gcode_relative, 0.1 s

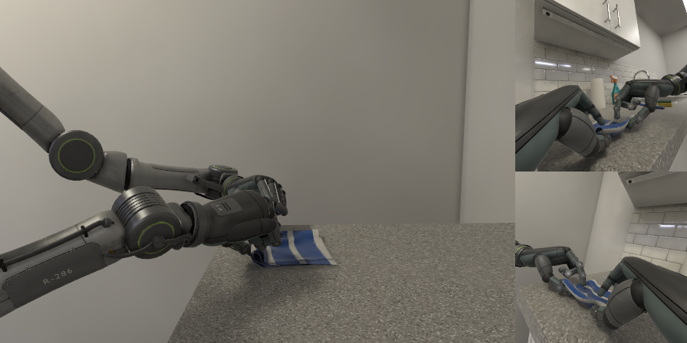R 515 -216 35, 59 28 -76, 80 -30 52, 9, tips 18 36 148, 19 75 149, 8 51 84, -12 48 75, -25 46 70. L 571 -157 32, -39 -72 -57, -31 69 -65, 9, tips 18 -36 148, 18 -75 149, 7 -52 84, -12 -48 77, -25 -46 69. Camera 68 -789 309, 61 77 -20, 78 -63 -5

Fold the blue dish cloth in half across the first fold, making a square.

T1 G91 G1 X0.0 Y0.0 Z0.0 A0.0 B0.0 C0.0 S11.5
T1 M100 (thumb) -0.1 1.3 -0.3
T1 M100 (index) -0.5 -1.5 0.0
T1 M100 (ring) 0.1 0.0 1.6
T2 G91 G1 X0.0 Y0.0 Z0.0 A0.0 B0.0 C0.0 S12.4
T2 M100 (thumb) -0.1 -1.3 0.4
T2 M100 (index) 0.5 1.1 0.0
T2 M100 (ring) 0.1 0.2 1.8
T2 M100 (little) -0.2 0.2 1.4
